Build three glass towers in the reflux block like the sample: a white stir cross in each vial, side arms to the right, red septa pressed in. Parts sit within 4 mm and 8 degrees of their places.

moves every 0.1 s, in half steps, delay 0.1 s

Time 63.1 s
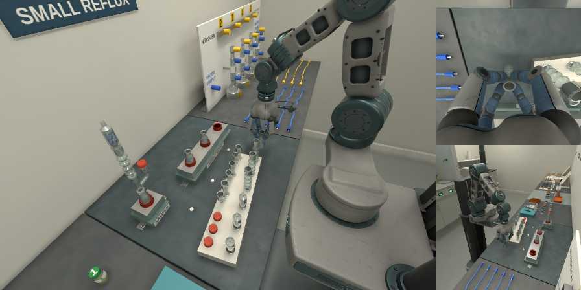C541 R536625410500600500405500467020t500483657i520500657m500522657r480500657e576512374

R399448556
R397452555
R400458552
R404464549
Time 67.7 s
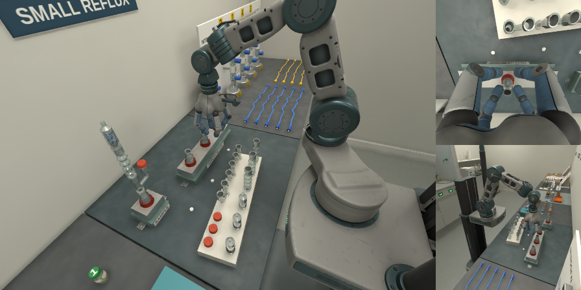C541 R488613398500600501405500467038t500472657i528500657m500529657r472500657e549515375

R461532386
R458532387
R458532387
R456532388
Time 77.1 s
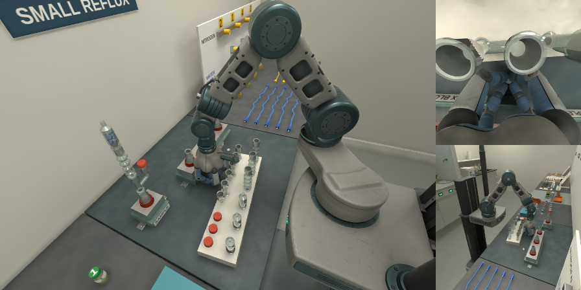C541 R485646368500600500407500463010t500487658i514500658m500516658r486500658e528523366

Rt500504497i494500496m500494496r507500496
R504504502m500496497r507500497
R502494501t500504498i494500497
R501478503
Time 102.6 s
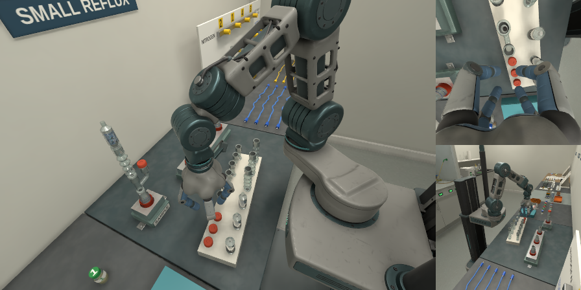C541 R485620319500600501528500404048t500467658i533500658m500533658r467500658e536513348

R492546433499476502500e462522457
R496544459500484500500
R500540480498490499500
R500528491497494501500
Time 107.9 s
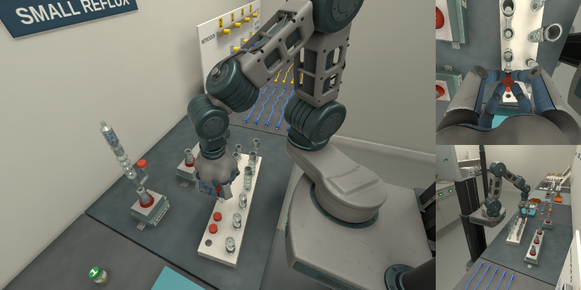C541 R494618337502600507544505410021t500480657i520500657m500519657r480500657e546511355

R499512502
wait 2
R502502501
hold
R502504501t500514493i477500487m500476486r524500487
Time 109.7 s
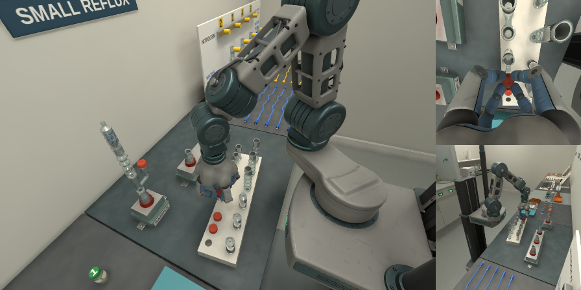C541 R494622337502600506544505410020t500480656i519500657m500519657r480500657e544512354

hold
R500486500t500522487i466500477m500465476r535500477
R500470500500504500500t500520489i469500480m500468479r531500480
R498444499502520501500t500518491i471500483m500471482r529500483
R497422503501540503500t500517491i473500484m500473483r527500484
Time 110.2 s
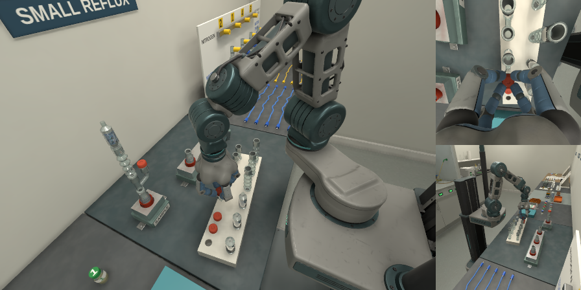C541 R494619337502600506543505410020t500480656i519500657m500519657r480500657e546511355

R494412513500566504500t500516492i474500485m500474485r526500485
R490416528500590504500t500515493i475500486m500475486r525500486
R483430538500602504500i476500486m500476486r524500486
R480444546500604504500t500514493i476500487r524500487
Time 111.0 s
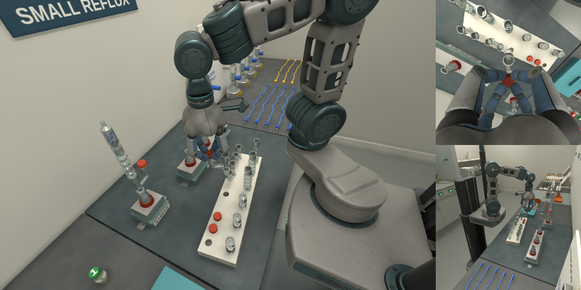C541 R488592351501600504428503430021t500480656i520500657m500519657r480500657e556509360

R474490558500602504500e484504512
R476494559500602504500
R479498563498602504500
R472498562498602504500
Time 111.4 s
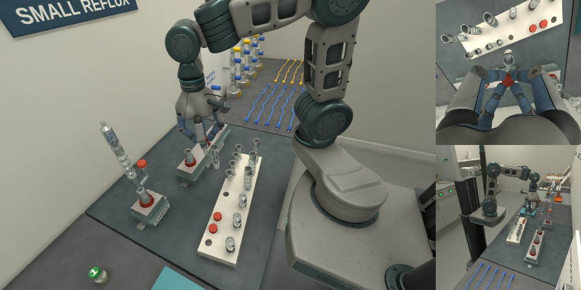C541 R483589364501600502400501500021t500480656i520500657m500519657r480500657e553510362

R473500567499602502500
R474498567499596502500
R475498566499584502500
R476498559501570503500i478500488m500478488r522500488
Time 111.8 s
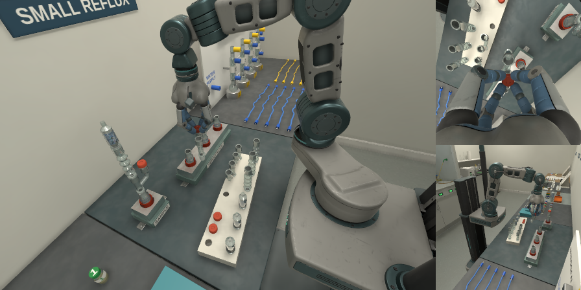C541 R477589380501600500433500574021t500480656i520500657m500519657r480500657e545512367

R480498550502554501500
R485498539500540500500
R490500526499524502500
R495500517501512503500
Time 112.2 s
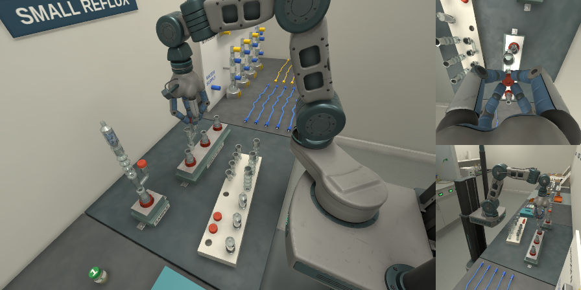C541 R473589389501600500462500593021t500480656i520500657m500519657r480500657e541513369

hold
R497502501
hold
R501502498
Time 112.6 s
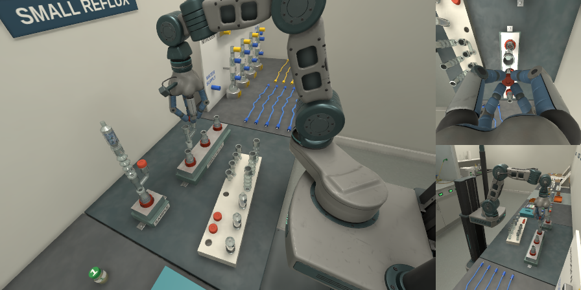C541 R472589391500600500468500595021t500480656i520500657m500519657r480500657e540513369

R501502498
R500502500
hold
hold
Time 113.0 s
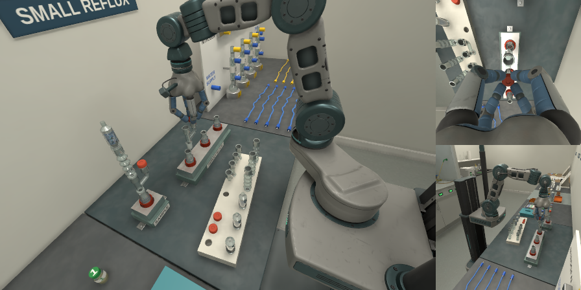C541 R472589391500600500467499594021t500480656i520500657m500519657r480500657e540513369

hold
R498502499
R495504498
R491504496
R489504495498498499500
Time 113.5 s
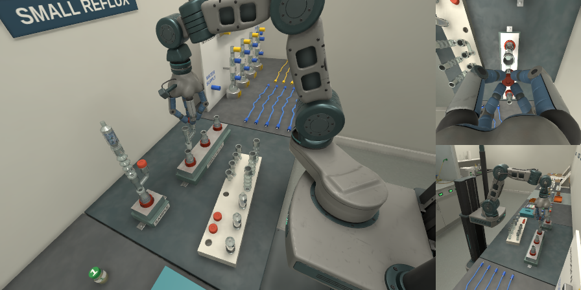C541 R471590391500600500467500594021t500480656i520500657m500519657r480500657e540514369

R491504496
R493506497
R497508497
R499508497
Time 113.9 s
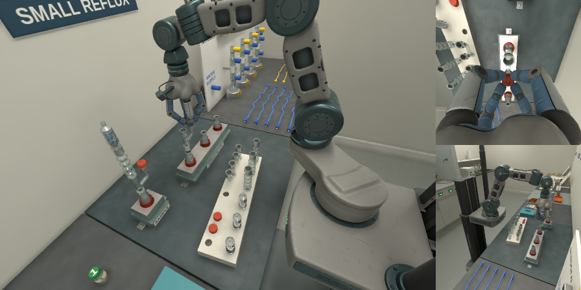C541 R469591390500600500466500594021t500480656i520500657m500519657r480500657e538514370

R500508500
R500510500e502506505
R500510500
R502510501
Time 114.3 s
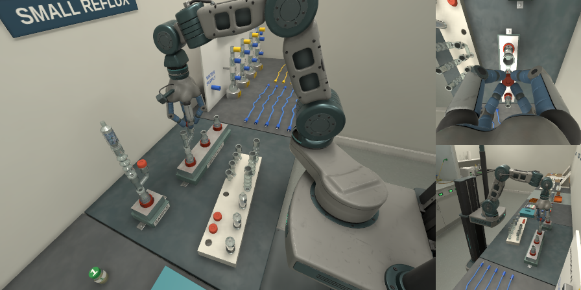C541 R469594390500600500466500594021t500480656i520500657m500519657r480500657e537515370

R500512500
R500512500
R500510500
R500510500
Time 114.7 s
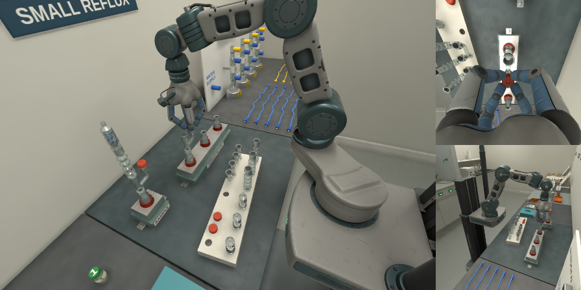C541 R469596390500600500466500594021t500480656i520500657m500519657r480500657e537515371

R498508499
R500508500
hold
hold
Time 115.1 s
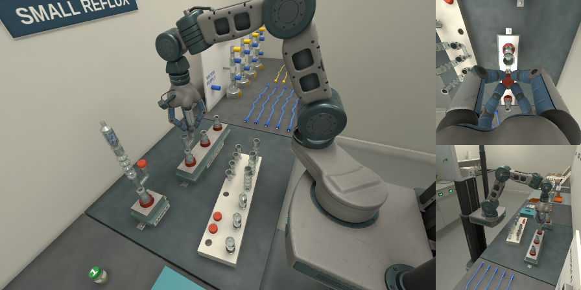C541 R469598390500600500466500594021t500480656i520500657m500519657r480500657e537516371

hold
Rt500508497i487500494m500487494r513500494
R500504500t500501500i499500500m500499500r501500500
Rt500498500i502500500m500502500r498500500
R498502499t500496500i504500500m500504500r496500500
R498492499t500490499i510500499m500510499r491500499
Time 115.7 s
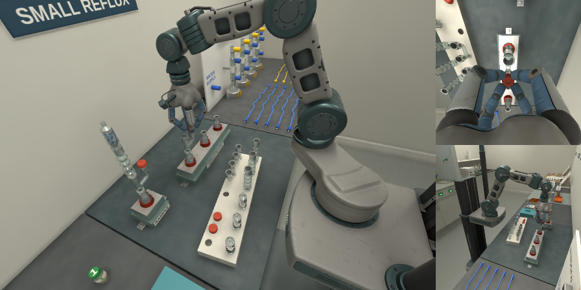C541 R469598390500600500466500594024t500479657i521500658m500521658r478500658e537516371

R502478496500498500500t500488500i512500499m500513499r488500499
R511462485500488500500t500492501i509500500m500509500r491500500
R520456470500476500500
R538478440500460500500
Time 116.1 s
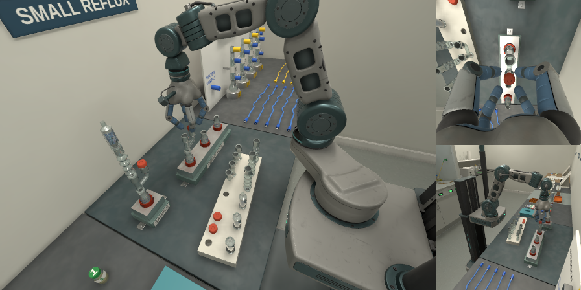C541 R471592388500600500461500592048t500467657i532500657m500533657r467500657e540514369

R551506415500446500500
R550532402500432500500
R542550401501422498500
R532564403501416498500
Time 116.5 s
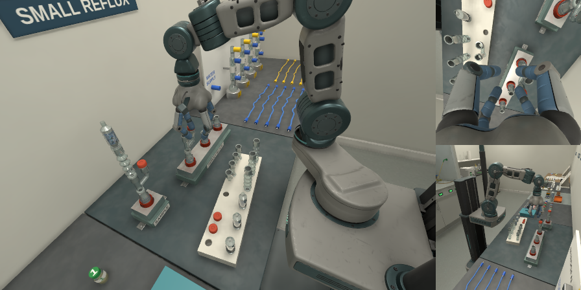C541 R479594372499600500430499572048t500467658i533500657m500533658r466500657e549511364

R527572405498414499500
R522576407498414499500
R517578407498416499500
R514576410498422499500
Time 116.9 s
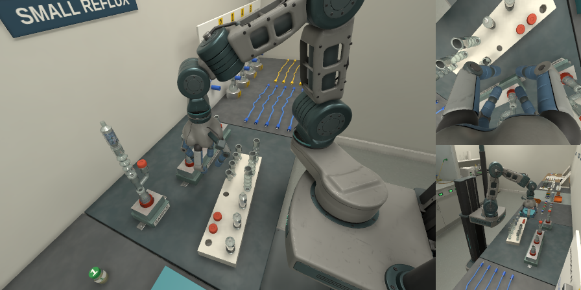C541 R486611349500600501400500508048t500467658i533500657m500533658r466500657e547511359

R514572419498432499500
R515562432498448499500
R515552446497462501500e476518474
R512540459499476502500e484516477
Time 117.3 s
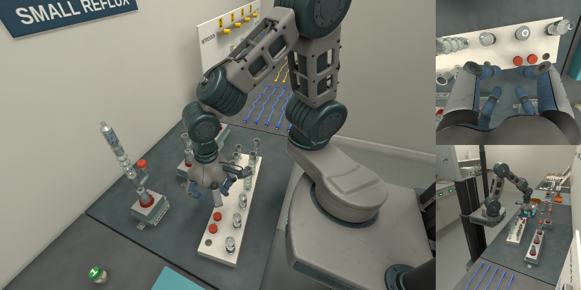C541 R489624334501600500406501466048t500467658i533500657m500533658r466500657e540513353

R510528474499484502500e486510483
R503520484e487504490
R501512492498496499500
R501504498
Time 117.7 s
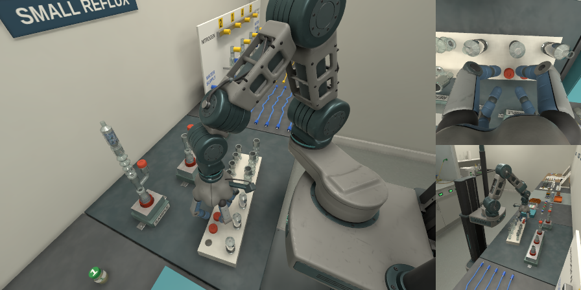C541 R491632327500600500412500453048t500467658i533500657m500533658r466500657e536515349

R500502500500500500500
R500504500
hold
R499502502
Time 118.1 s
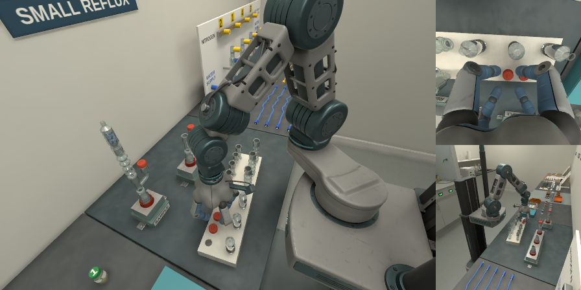C541 R491633327500600500412500452048t500467658i533500657m500533658r466500657e536515349

R499502502
hold
hold
R500514500t500505500i496500500m500495500r505500500
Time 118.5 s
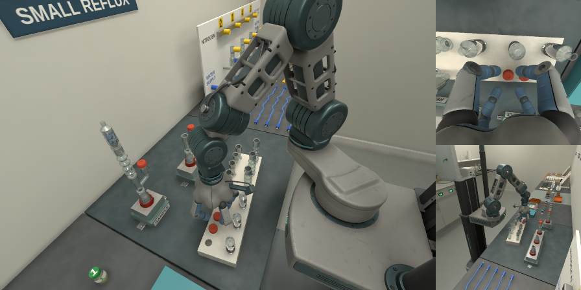C541 R491633327500600500412500452048t500467658i533500657m500533658r466500657e535515349

R499526502
R499528502t500505500i496500500m500495500
R500522500t500505500i496500500m500495500r505500500
R500512500t500505500i496500500m500495500r505500500
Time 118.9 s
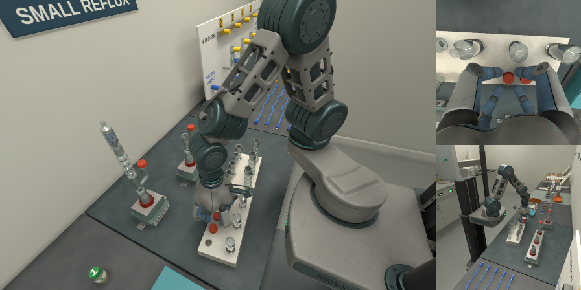C541 R490637327500600500412500452039t500471658i530500657m500529658r471500657e533517348

Rt500505500i496500500m500495500r505500500
R500500500t500505500i496500500m500495500r505500500
Rt500505500i496500500m500495500r505500500
Rt500506500i496500500m500495500r505500500
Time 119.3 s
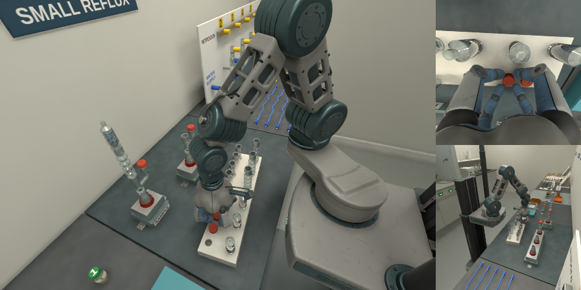C541 R490639327500600500412500452027t500477658i525500657m500523658r476500657e531518347

Rt500500499i496500500m500500499r505500500
Rt500500499i496500500m500500499r500500499
Rt500506498i496500498m500493497r505500498
Rt500511496i489500495m500485494r512500494
R500498500t500512495i487500493m500483493r515500493
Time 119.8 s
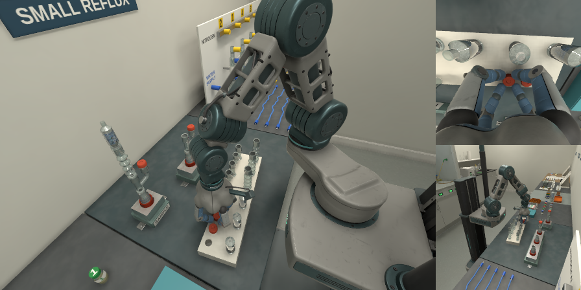C541 R491639327500600500412500452023t500480658i522500657m500522657r479500657e531518347

R500488500
R500474500500496500500
R501452503502480501500
R502436510503460499500
